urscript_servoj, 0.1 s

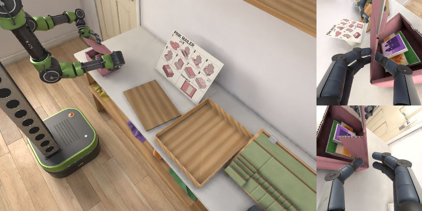R joints 14 0 89 36 -100 -48, 505 -134 128, 47 79 -40, 66 -1 75, 18, tips 0 -21 144, 12 14 144, -12 14 144. L joints 5 7 75 43 -99 -56, 510 54 125, 28 -92 -26, -65 2 -76, 2, tips 0 18 144, 12 -3 140, -12 0 145. Torso joints 731. Base. Camera 9 -1154 1089, 40 45 -80, 77 -63 4
servoj([0.2408, -0.0080, 1.5495, 0.6310, -1.7515, -0.8409]) # right
rq_move(218) # right
set_thumb([0.000, -0.021, 0.144]) # right
set_index([0.012, 0.014, 0.144]) # right
set_middle([-0.012, 0.014, 0.144]) # right
servoj([0.0939, 0.1182, 1.3052, 0.7514, -1.7338, -0.9823]) # left
rq_move(251) # left
set_thumb([0.000, 0.018, 0.144]) # left
set_index([0.012, -0.003, 0.140]) # left
set_middle([-0.012, 0.000, 0.145]) # left
set_torso([0.731])
set_base([0.000, 0.000, 0.0000])

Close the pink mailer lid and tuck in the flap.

servoj([0.2563, -0.1042, 1.8080, 0.5550, -1.7998, -0.7147]) # right
rq_move(185) # right
set_thumb([0.000, -0.026, 0.145]) # right
set_index([0.012, 0.024, 0.146]) # right
set_middle([-0.012, 0.024, 0.145]) # right
servoj([0.0941, 0.1221, 1.2922, 0.7509, -1.7349, -0.9804]) # left
rq_move(254) # left
set_thumb([0.000, -0.001, 0.135]) # left
set_index([0.012, -0.002, 0.139]) # left
set_middle([-0.012, 0.030, 0.124]) # left
set_base([0.000, 0.000, -0.0004])
